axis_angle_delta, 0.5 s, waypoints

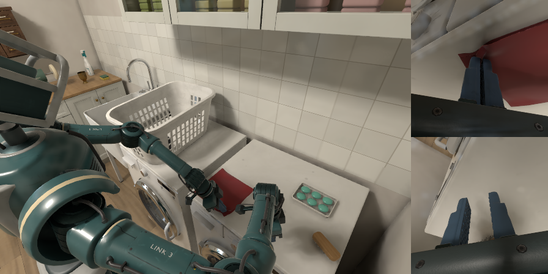R 452 -450 937, 11 -12 -99, 71 70 0, 24. L 458 -235 868, 32 -36 -88, 74 67 -1, 2. Camera 70 -585 1614, 55 59 -58, 69 -72 -7

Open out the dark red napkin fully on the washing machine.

right position: 0.0 0.0 0.0
left position: 0.1 0.1 -0.2; rotation: 0.95 -0.03 0.31 0.2; gripper: 0.5
